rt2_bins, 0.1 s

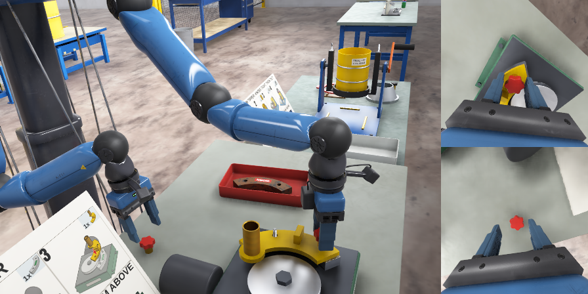R 321 -16 72, 13 11 -98, 4 -99 -10, 58. L 693 165 121, 0 0 -100, 66 -75 0, 44. Base. Camera 981 -409 657, -62 64 -46, 74 67 -7

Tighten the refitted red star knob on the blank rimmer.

0 128 128 128 128 128 128 98 128 128 128 128 128 172 136 128 128 128
